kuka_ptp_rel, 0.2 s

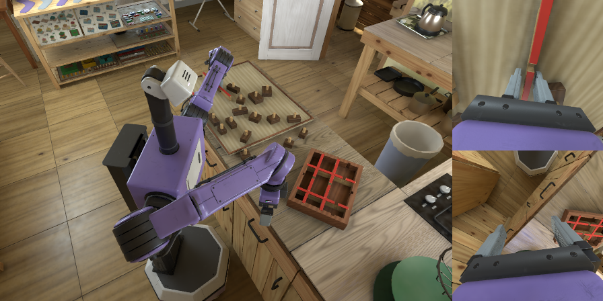R joints 170 31 41 106 4 -107 77, 392 -160 337, 0 0 -100, 0 100 0, 94. L joints 148 57 -88 68 55 -70 -135, 62 796 37, 0 0 -100, 72 70 0, 28. Torso joints 761. Base. Camera 347 -594 1067, -11 65 -75, 99 16 0

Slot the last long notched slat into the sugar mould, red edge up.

L: GRIP(0.0)
